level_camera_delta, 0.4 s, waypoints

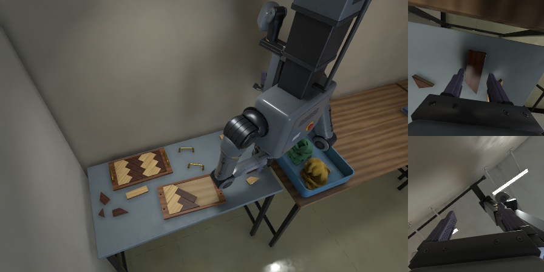R 370 748 1132, -21 -98 4, -69 12 -72, 94. L 364 1266 884, 0 100 0, 36 0 -93, 52. Camera 1305, 3 75 66, 100 -4 0

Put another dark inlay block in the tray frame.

L500506502500500500500
